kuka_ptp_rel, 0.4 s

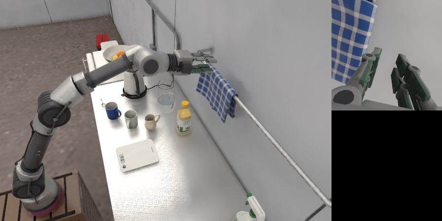R joints 87 26 48 -7 29 -83, 223 -897 1506, -1 -97 -22, 1 -22 97, 31. Camera -422 -490 1981, 67 -24 -70, -34 -94 0

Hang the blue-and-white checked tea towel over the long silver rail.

PTP_REL {A1 -0.58, A2 -12.66, A3 16.42, A4 -2.31, A5 -3.61, A6 2.44}
